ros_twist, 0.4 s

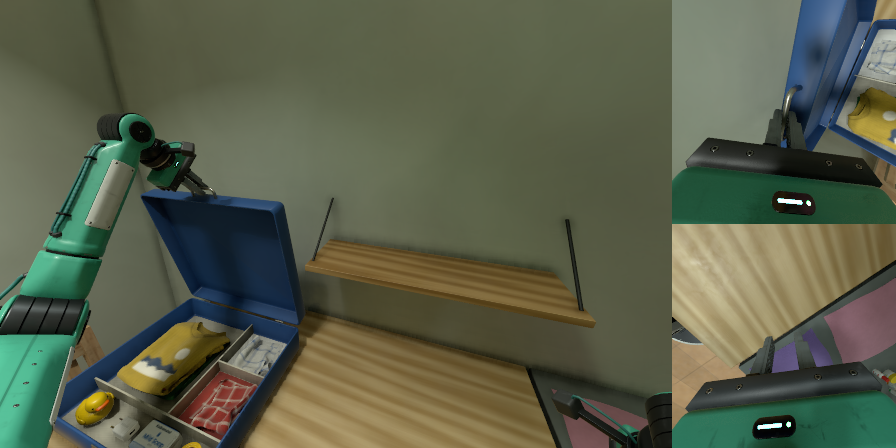R 455 -263 191, 18 0 -98, 91 -38 16, 30. L 648 614 549, 71 0 -70, -70 0 -71, 8. Base. Head 20 20. Camera 143 34 695, 88 32 -35, 34 -94 0

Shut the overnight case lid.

right_twist: {linear: {x: 0.000, y: 0.000, z: 0.000}, angular: {x: 0.00, y: 0.00, z: 0.00}}
right_gripper: {position: 0.030}
left_twist: {linear: {x: -0.177, y: 0.000, z: -0.046}, angular: {x: 0.00, y: 0.00, z: 0.00}}
left_gripper: {position: 0.006}
cmd_vel: {linear: {x: 0.000, y: 0.000}, angular: {z: 0.000}}
head: {pan: 0.00, tilt: 0.00}
